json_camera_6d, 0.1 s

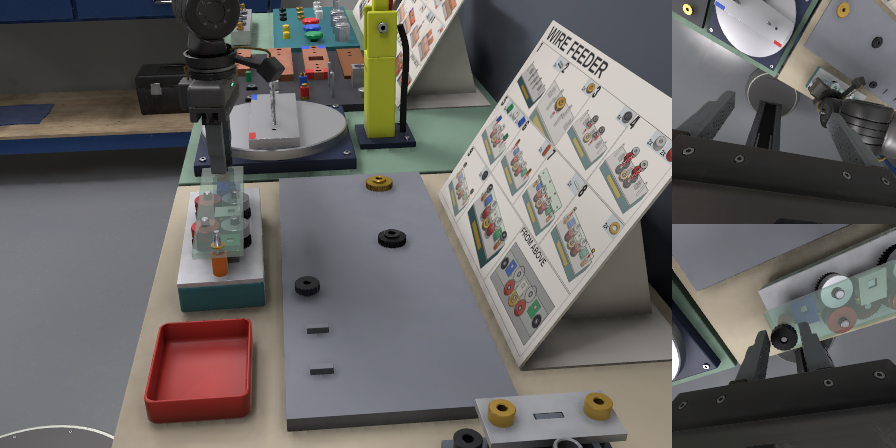R -160 -91 1040, 3 89 46, -5 46 -88, 36. L -174 -470 1016, 2 88 47, 38 43 -82, 110. Camera 504, -2 -88 -47
{"right": {"position": [-0.160, -0.091, 1.040], "rotation": [0.999, 0.000, -0.054, -0.047, 0.464, -0.885], "gripper": 0.036}, "left": {"position": [-0.174, -0.470, 1.016], "rotation": [0.925, -0.191, 0.328, 0.379, 0.428, -0.820], "gripper": 0.110}}

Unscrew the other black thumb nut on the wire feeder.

{"right": {"position": [-0.160, -0.090, 1.041], "rotation": [0.999, -0.001, -0.053, -0.047, 0.464, -0.885], "gripper": 0.034}, "left": {"position": [-0.174, -0.470, 1.016], "rotation": [0.925, -0.191, 0.328, 0.379, 0.428, -0.820], "gripper": 0.110}}
